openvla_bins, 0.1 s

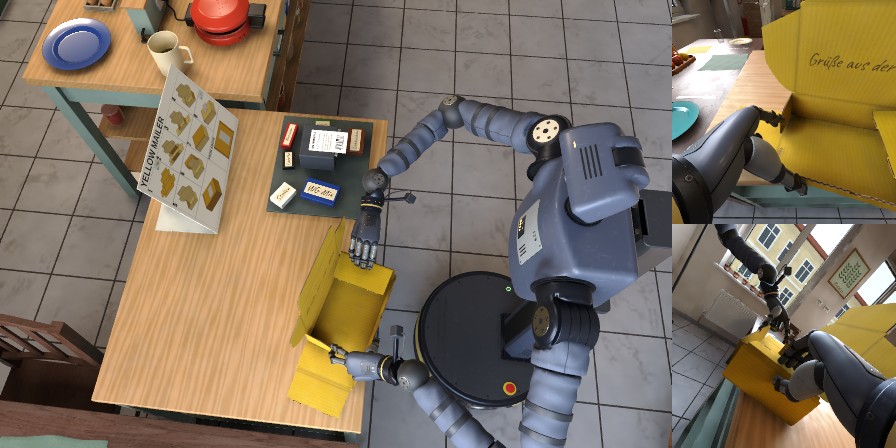R 90 103 1459, -9 87 48, -16 46 -87, 21, tips 15 32 123, 21 67 125, 4 69 124, -12 69 122, -27 67 110. L 50 317 1374, -10 -15 98, 98 -17 8, 96, tips 16 11 123, 24 -105 125, 6 -107 125, -10 -40 66, -21 -39 60. Base. Camera 2304, -3 -43 -90

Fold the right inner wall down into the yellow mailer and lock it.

128 128 128 128 128 128 52 128 128 128 128 128 128 128 128 128 128 128 128 128 128 128 128 127 128 127 127 123 255 128 128 128 128 128 128 128 128 128 128 128 128 128 128 128 128 128 128
